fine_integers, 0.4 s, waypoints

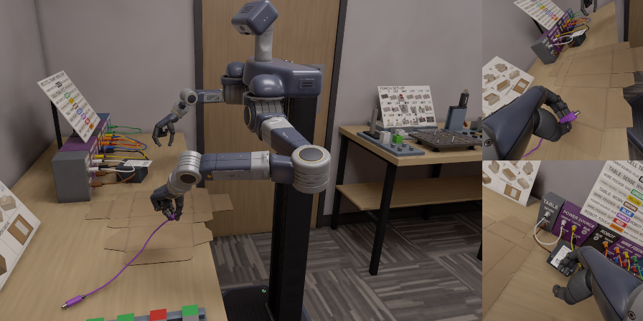R 381 -329 172, 2 21 -98, 100 -8 0, 29, tips 15 25 125, 24 69 125, 6 69 126, -10 40 66, -21 40 59. L 368 268 136, -6 -13 -99, -63 78 -6, 10, tips 16 -31 124, 24 -56 125, 6 -56 126, -11 -43 56, -22 -42 51. Base. Camera 381 1243 667, -21 -91 -35, -98 21 2
38118,-32921,17237,-21966,-20269,-2350,2872,1486,2500,12454,2358,6870,12545,631,6875,12576,-1018,4015,6577,-2125,3956,5921,36843,26844,13558,10064,-28655,1491,1030,1551,-3079,12448,2420,-5600,12511,617,-5618,12569,-1052,-4270,5567,-2208,-4171,5071,0,0,0

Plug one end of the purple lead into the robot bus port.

38132,-32939,17220,-21962,-20266,-2365,2887,1499,2485,12454,2357,6876,12544,630,6882,12573,-1026,4022,6520,-2125,3960,5844,35560,14455,18707,14621,-26387,2073,0,1733,-5292,11694,2152,-4719,12242,563,-4649,12129,-1074,-4293,5546,-2161,-4171,5061,1,-18,1
